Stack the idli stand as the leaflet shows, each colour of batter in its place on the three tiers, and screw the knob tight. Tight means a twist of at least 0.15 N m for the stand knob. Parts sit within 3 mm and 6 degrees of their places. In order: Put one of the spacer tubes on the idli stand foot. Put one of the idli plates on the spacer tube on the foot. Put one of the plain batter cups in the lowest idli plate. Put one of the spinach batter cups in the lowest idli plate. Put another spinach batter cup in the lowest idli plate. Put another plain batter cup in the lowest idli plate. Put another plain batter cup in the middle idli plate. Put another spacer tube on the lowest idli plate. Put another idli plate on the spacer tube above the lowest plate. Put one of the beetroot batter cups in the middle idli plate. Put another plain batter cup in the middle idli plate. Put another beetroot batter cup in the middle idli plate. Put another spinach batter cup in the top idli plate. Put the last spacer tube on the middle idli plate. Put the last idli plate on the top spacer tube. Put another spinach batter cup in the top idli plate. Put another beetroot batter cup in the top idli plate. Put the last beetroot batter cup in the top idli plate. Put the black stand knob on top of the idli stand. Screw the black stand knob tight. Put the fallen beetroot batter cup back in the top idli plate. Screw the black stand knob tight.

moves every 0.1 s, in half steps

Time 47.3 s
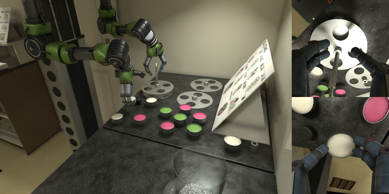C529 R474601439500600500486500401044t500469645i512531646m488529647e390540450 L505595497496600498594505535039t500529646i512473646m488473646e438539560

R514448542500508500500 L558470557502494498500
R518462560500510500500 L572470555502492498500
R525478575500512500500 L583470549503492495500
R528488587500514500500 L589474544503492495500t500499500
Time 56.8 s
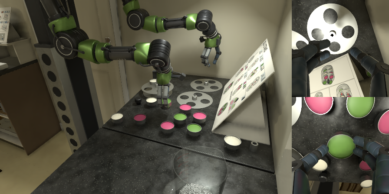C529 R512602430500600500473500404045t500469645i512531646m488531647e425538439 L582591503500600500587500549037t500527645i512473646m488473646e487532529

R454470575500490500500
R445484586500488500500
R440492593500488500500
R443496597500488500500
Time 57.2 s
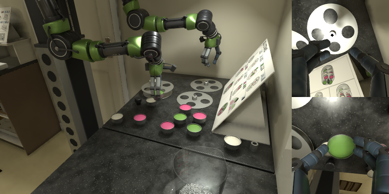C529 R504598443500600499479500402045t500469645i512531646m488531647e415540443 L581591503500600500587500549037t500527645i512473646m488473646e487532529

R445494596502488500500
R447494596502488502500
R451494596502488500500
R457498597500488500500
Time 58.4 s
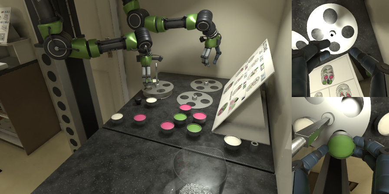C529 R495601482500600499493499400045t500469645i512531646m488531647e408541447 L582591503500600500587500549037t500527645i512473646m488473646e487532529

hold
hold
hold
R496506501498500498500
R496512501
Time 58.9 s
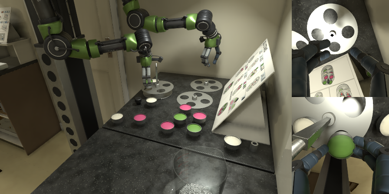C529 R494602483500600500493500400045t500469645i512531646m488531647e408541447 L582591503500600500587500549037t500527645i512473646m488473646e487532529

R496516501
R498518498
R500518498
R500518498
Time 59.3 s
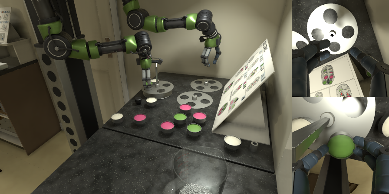C529 R494605483501600499493499400045t500469645i512531646m488531647e408541447 L582591503500600500587500549037t500527645i512473646m488473646e487532529

R500516500
R498514500
R496514501
R496512501t500509498i500492498m500492498
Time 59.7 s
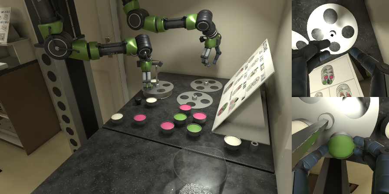C529 R494608483501600499493499400045t500469645i512531646m488531647e409541447 L582591503500600500587500549037t500527645i512473646m488473646e487532529

Rt500503500i500497500m500497500
Rt500499500i500501500m500501500
Rt500498500i500502500m500502500
Rt500497500i500503500m500503500
Rt500496500i500504500m500504500
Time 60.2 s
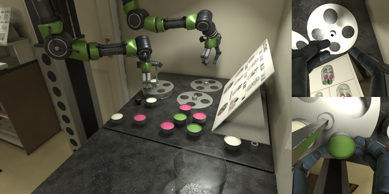C529 R494609483501600499493499400050t500467645i512534646m488533647e409541447 L581591503500600500587500549037t500527645i512473646m488473646e487532529

Rt500494500i500506500m500505500
Ri500504500
hold
hold
hold
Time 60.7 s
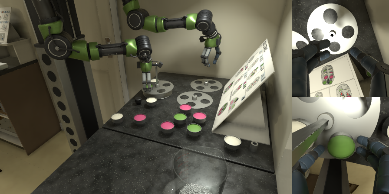C529 R494609483501600499493499400060t500461645i512538646m488538647e409541447 L582591503500600500587500549037t500527645i512473646m488473646e487532529

hold
R496486499
R496472499
R495454497
R496446488500498500500t500499501m500501500
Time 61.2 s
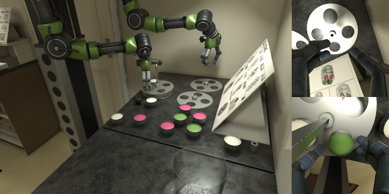C529 R494606482501600499493499400060t500461645i512538646m488538647e408541447 L582591503500600500587500549037t500527645i512473646m488473646e487532529

R497450464
R497462434500496502500t500498500i500501500m500502500
R501474405500496502500t500499500
R508482386502494502500t500499500i500502500
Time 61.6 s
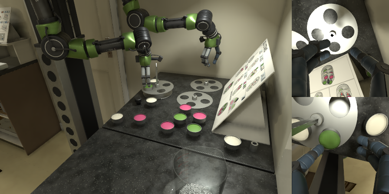C529 R494599474501600499495499400062t500459646i512539646m488539647e407541446 L581591503500600500587500549037t500527645i512473646m488473646e487532529

R522488378
R534494378500494500500i500501500
R549500384498494500500
R560504391498492500500t500499500m500501500
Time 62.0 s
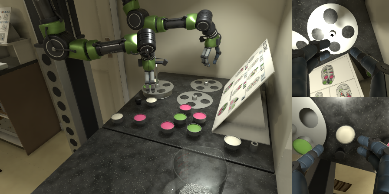C529 R499598454501600501498501400064t500459646i512540646m488540647e412540445 L581591503500600500587500549037t500527645i512473646m488473646e487532529

R568510394498492500500
R570514393
R570514395498494500500
R569512400500494500500i500501500
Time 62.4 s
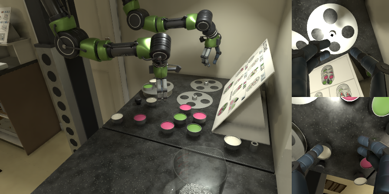C529 R511600436500600500502500400065t500458646i512540646m488540647e427537440 L582591503500600500587500549037t500527645i512473646m488473646e487532529

R567512404500492500500
R566514406
R557524417498494500500
R547534433
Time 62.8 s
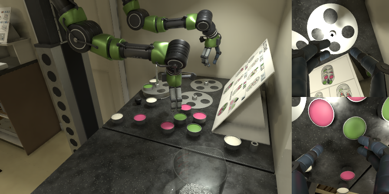C529 R522603421500600501506501400065t500458646i512540646m488540647e443530431 L582591503500600500587500549037t500527645i512473646m488473646e487532529

R530544455498496498500
R517548475
R507544491
R502538498
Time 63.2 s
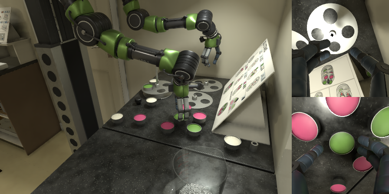C529 R527611415500600500507500400065t500458646i512541646m488540647e452524427 L582591503500600500587500549037t500527645i512473646m488473646e487532529

R500524500
hold
hold
Rt500504500i500496500m500496500
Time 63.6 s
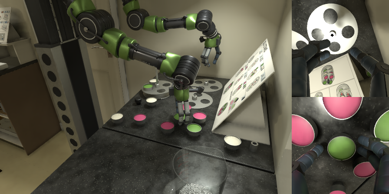C529 R527614415500600500507500400065t500458646i512541646m488540647e454522426 L582591503500600500587500549037t500527645i512473646m488473646e487532529

Rt500505500i500495500m500495500
Ri500495500m500495500
Rt500505500i500495500m500495500
Rt500505500i500495500m500495500
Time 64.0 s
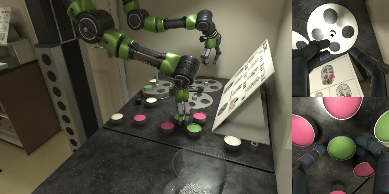C529 R527614415500600500507500400055t500463646i512536646m488535647e454523426 L582591503500600500587500549037t500527645i512473646m488473646e487532529

Rt500505500i500495500m500495500
Rt500505500i500495500m500495500
Rt500505500i500495500m500499500
Rt500500499i500495500
Rt500504499i500498500m500497499
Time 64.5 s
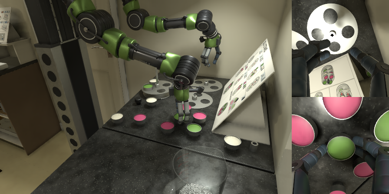C529 R527614415500600500507500400047t500467646i512530647m488533647e454523426 L582591503500600500587500549037t500527645i512473646m488473646e487532529

Rt500509498i500495499m500492499
Rt500514497i500492498m500489498
Rt500514497i500490498m500489498
Rt500514497m500488498
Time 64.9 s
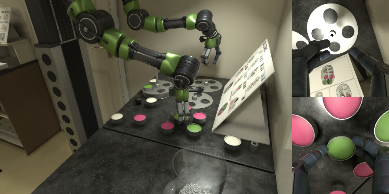C529 R527614415500600500507500400045t500469645i512530647m488532647e454523426 L582591503500600500587500549037t500527645i512473646m488473646e487532529

hold
hold
hold
R496496501
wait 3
R496486501
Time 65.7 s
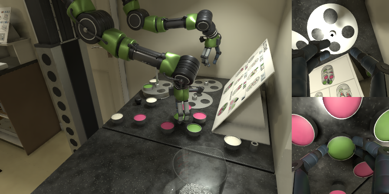C529 R527614415500600500507500400045t500469645i512530647m488532647e454523426 L582591503500600500587500549037t500527645i512473646m488473646e487532529

R496472499
R496456499
R498444500
R495438511
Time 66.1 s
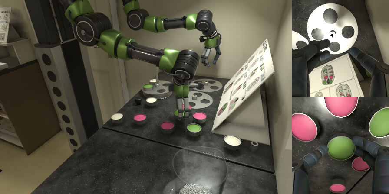C529 R527608414500600500507500400045t500469645i512530647m488532647e451525427 L582591503500600500587500549037t500527645i512473646m488473646e487532529

R493436525500502500500
R493446549500504500500
R494458574500506500500
R495474594500508502500
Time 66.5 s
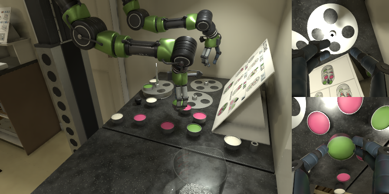C529 R526599421500600500506500400045t500469645i512530647m488532647e445529431 L581591503500600500587500549037t500527645i512473646m488473646e487532529

R496484604500510500500
R499490609502510500500
R499492611502510500500
R499492611502510500500
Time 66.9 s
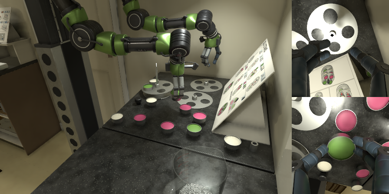C529 R526597438500600500500500400045t500469645i512530647m488532647e441532438 L582591503500600500587500549037t500527645i512473646m488473646e487532529

R499492611500510500500
R499492609500508500500
R501494609502508500500
R497496607502508500500
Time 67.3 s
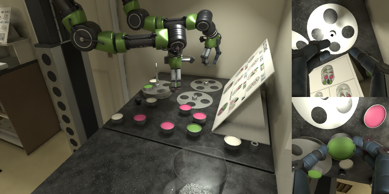C529 R526596457500600499495499400045t500469645i512530647m488532647e439533444 L582591503500600500587500549037t500527645i512473646m488473646e487532529

R495496608502510498500
R488498605500508498500
R482500601500508498500
R477504596500506500500
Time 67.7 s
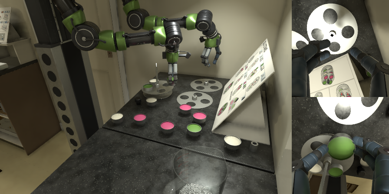C529 R525596474500600499490499400045t500469645i512530647m488532647e437534449 L582591503500600500587500549037t500527645i512473646m488473646e487532529

R472508591500506500500t500513497i500489497m500488497
R472516577498504500500
R474522562498504500500
R481526541
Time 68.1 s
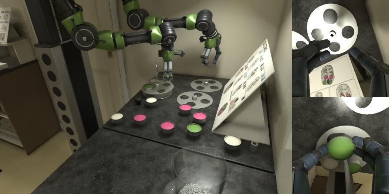C529 R521599488500600498487498401044t500469645i512529646m488531647e435535453 L582591503500600500587500549037t500527645i512473646m488473646e487532529

R487526522
R493518509
hold
R498502500502500498500
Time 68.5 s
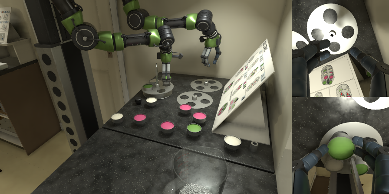C529 R520602491499600498486498401044t500469645i512529646m488531647e434535454 L582591503500600500587500549037t500527645i512473646m488473646e487532529

hold
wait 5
R498498498
hold
hold
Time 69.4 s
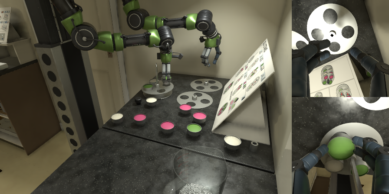C529 R520602491500600498486499401044t500469645i512529646m488531647e434535454 L582591503500600500587500549037t500527645i512473646m488473646e487532529

R498506500500500502500
R496516501
R496520501
R496520501
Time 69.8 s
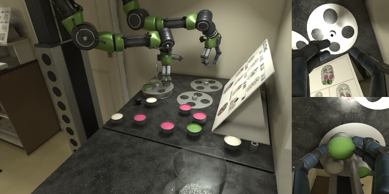C529 R520605491499600498486498401044t500469645i512529646m488531647e435535454 L582591503500600500587500549037t500527645i512473646m488473646e487532529

R498518500
R498518500
R498516498
R496514499t500510498i500492498m500491498
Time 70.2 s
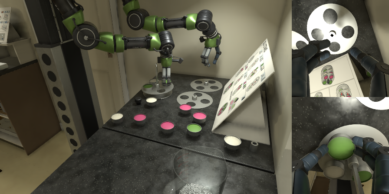C529 R520608491499600499487498401044t500469645i512530646m488531647e436534454 L582591503500600500587500549037t500527645i512473646m488473646e487532529

Rt500503500i500497500m500497500
Rt500499500i500501500m500501500
R498500498t500498500i500502500m500502500
Rt500497500i500503500m500503500
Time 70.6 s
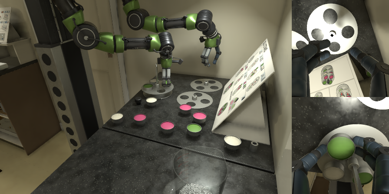C529 R520609491499600499486498401049t500466646i512531647m488533647e436534454 L582591503500600500587500549037t500527645i512473646m488473646e487532529

Rt500496500i500504500m500504500
Rt500494500i500507500m500505500
hold
Rt500497500i500504500
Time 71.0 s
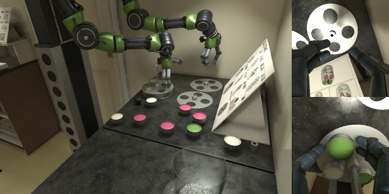C529 R520609490499600499486498401060t500461646i512538647m488538647e436534454 L582591503500600500587500549037t500527645i512473646m488473646e487532529

hold
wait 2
R498484498
R498468498
R497450496500502500500
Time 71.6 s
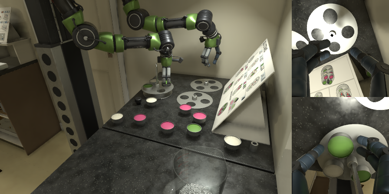C529 R520606490499600499486499401060t500461646i512538647m488538647e435535454 L582591503500600500587500549037t500527645i512473646m488473646e487532529

R495444493500506500500
R495452476500516500500
R492466457500526500500t500499500i500501500m500501500
R491482437500536500500
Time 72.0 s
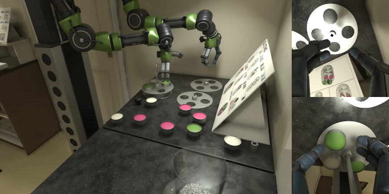C529 R520599486499600499477499403061t500460646i512538647m488538647e432536452 L582591503500600500587500549037t500527645i512473646m488473646e487532529

R490488429502542500500m500502500
R488494427502544498500t500499500i500501500m500501500
R486498429502546498500t500499500i500502500m500501500
R476502431500546498500
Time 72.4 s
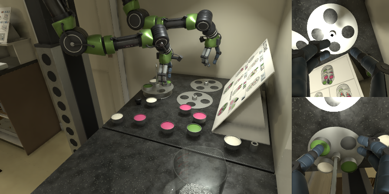C529 R518598474500600500453500412063t500459646i512540647m488539647e425538449 L582591503500600500587500549037t500527645i512473646m488473646e487532529

R464506432500546498500t500499500m500501500
R449510434500546500500t500499500
R434514434500546500500t500498500i500501500m500502500
R427518437500546500500t500499500
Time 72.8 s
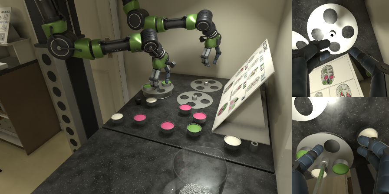C529 R510600463500600501432500427065t500458646i512541647m488540647e413540447 L582591503500600500587500549037t500527645i512473646m488473646e487532529

R423520442500544498500m500501500
R432528449498540500500
R443538455498532500500t500499500
R463546469498522500500
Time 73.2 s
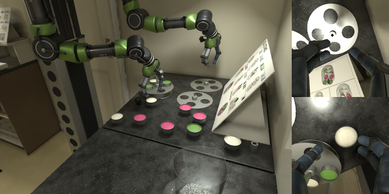C529 R499605455500600501417500444066t500458646i512541646m488541647e400541446 L581591503500600500587500549037t500527645i512473646m488473646e487532529

R479550481
R491546493
R496538499500502500500
R496524501
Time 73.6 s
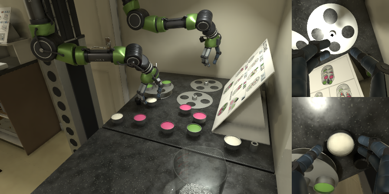C529 R498613453500600500415500447067t500457646i512541646m488541647e398541446 L582591503500600500587500549037t500527645i512473646m488473646e487532529

hold
hold
Rt500504500i500496500m500496500
R498500500t500505500i500495500m500495500
Rt500505500i500495500
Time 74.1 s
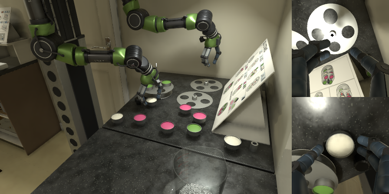C529 R498614453500600500415500447061t500460646i512538647m488539647e398541446 L581591503500600500587500549037t500527645i512473646m488473646e487532529

Rt500505500i500495500m500495500
Rt500505500i500495500m500495500
Rt500505500i500495500m500495500
Rt500505500i500495500m500495500
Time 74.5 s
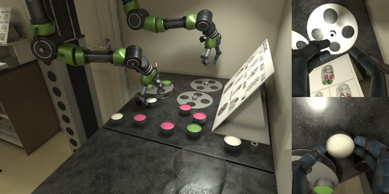C529 R498614453500600500415500447051t500465646i512533647m488533647e398541446 L582591503500600500587500549037t500527645i512473646m488473646e487532529

Rt500505500i500495500m500495500
Rt500500499i500500499m500494500
Rt500503499i500498499m500498499
Rt500509498i500494499m500495499
Rt500515497i500490499m500492498
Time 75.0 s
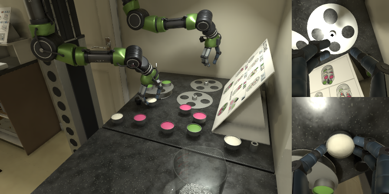C529 R498614453500600500415500447047t500467645i512532646m488531647e398541446 L582591503500600500587500549037t500527645i512473646m488473646e487532529

Rm500490498
Ri500489498m500489498
hold
R498492500i500488497
R498478500t500513497
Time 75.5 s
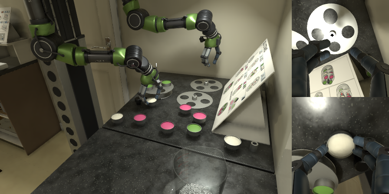C529 R498613453500600500415500447045t500468645i512531647m488530647e398541446 L582591503500600500587500549037t500527645i512473646m488473646e487532529

R498462500
R500448502
R503440506
R506436513500498500500
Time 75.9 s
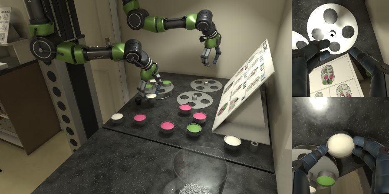C529 R498606453500600500415500447045t500468645i512531646m488530647e397541446 L582591503500600500587500549037t500527645i512473646m488473646e487532529

R516442528500494500500
R529454549498492500500
R540470567498488500500
R545482577498488500500
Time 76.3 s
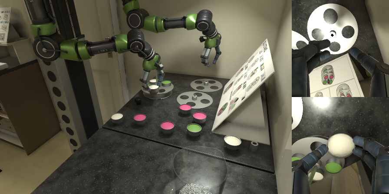C529 R502598460500600499418500443045t500468645i512531646m488530647e401541446 L581591503500600500587500549037t500527645i512473646m488473646e487532529

R543494577500488500500
R540504571500488500500
R530514556500490500500
R519522536
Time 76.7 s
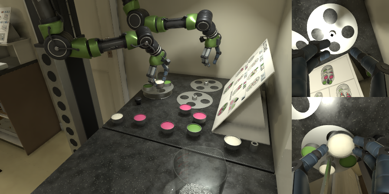C529 R509599472500600499422499438045t500468645i512531646m488530647e410541447 L582591503500600500587500549037t500527645i512473646m488473646e487532529

R508522517
hold
hold
hold
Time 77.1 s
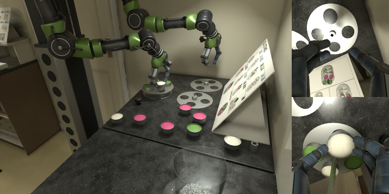C529 R511602474500600499422499437045t500468645i512531646m488530647e412540448 L582591503500600500587500549037t500527645i512473646m488473646e487532529

hold
R500506500
R500512502498500500500
R500516502
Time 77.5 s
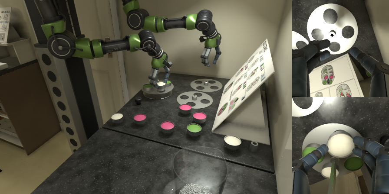C529 R511603474499600498422499437045t500468645i512531646m488530647e412540448 L582591503500600500587500549037t500527645i512473646m488473646e487532529

R500518502
R500518500
R500518500
R498516500
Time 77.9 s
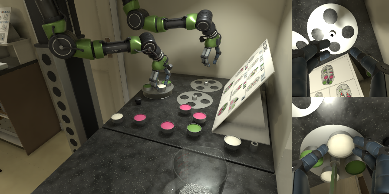C529 R511606474499600498422498437045t500468645i512531646m488530647e413540448 L582591503500600500587500549037t500527645i512473646m488473646e487532529

R498516498
R498514498
R498512498t500510498i500491498m500492498
R498508500t500503500i500497500m500497500
